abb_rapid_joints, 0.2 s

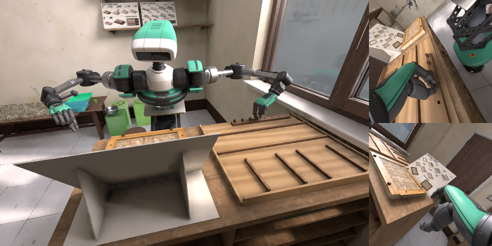R joints 106 122 -86 121 149 -50 -67, 425 -382 113, 35 33 -88, 64 60 48, 50, tips 15 2 124, 15 91 125, 6 44 74, -9 40 66, -21 40 59. L joints 110 114 -88 96 127 -95 -91, 323 525 43, 0 0 -100, -25 97 0, 7, tips 15 -35 125, 24 -56 127, 6 -58 126, -10 -40 66, -21 -39 59. Torso joints 105. Base. Camera 1098 70 476, -87 5 -49, 8 100 -4
T_ROB_R: MoveAbsJ [106.1,121.9,-86.1,120.7,149.1,-49.7,-66.8], vmax, fine, tool0;
T_ROB_R: g_MoveTo 50.4;
T_ROB_R: Set_thumb [15.0,2.0,124.3];
T_ROB_R: Set_index [15.3,91.3,125.4];
T_ROB_R: Set_middle [6.4,43.6,74.4];
T_ROB_R: Set_ring [-9.5,40.4,66.4];
T_ROB_R: Set_little [-21.5,39.6,59.4];
T_ROB_L: MoveAbsJ [110.4,114.2,-88.1,95.9,127.0,-94.7,-91.3], vmax, fine, tool0;
T_ROB_L: g_MoveTo 7.2;
T_ROB_L: Set_thumb [15.2,-34.6,125.2];
T_ROB_L: Set_index [24.0,-56.0,126.8];
T_ROB_L: Set_middle [6.0,-57.6,126.1];
T_ROB_L: Set_ring [-9.9,-40.1,65.8];
T_ROB_L: Set_little [-21.5,-39.0,59.4];
Set_torso [104.8];
Set_base [0.0,0.0,0.0];

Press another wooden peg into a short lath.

T_ROB_R: g_MoveTo 50.1;
T_ROB_R: Set_thumb [14.9,1.8,124.3];
T_ROB_R: Set_index [15.3,91.4,125.4];
T_ROB_R: Set_middle [6.4,43.6,74.5];
T_ROB_R: Set_little [-21.4,39.6,59.5];
T_ROB_L: MoveAbsJ [110.4,114.2,-88.1,95.9,126.9,-94.8,-91.3], vmax, fine, tool0;
T_ROB_L: g_MoveTo 0.0;
T_ROB_L: Set_thumb [15.7,-44.1,121.2];
T_ROB_L: Set_index [22.9,-51.6,124.1];
T_ROB_L: Set_middle [6.0,-54.8,123.5];
T_ROB_L: Set_ring [-9.9,-40.1,63.8];
T_ROB_L: Set_little [-21.0,-39.0,57.4];
Set_base [0.0,-0.1,0.0];
